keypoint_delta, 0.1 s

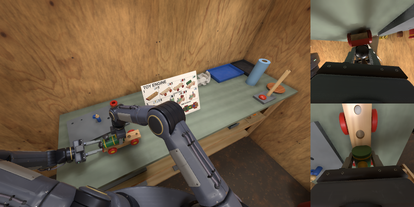R -210 699 383, -16 98 -7, 41 0 -91, 51. L -318 698 336, 82 32 46, -40 -25 88, 40. Base. Camera 770, 0 72 69, 100 0 0

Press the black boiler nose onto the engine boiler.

R499500499504500491496500509 L494501497505501492498496508 B500500500
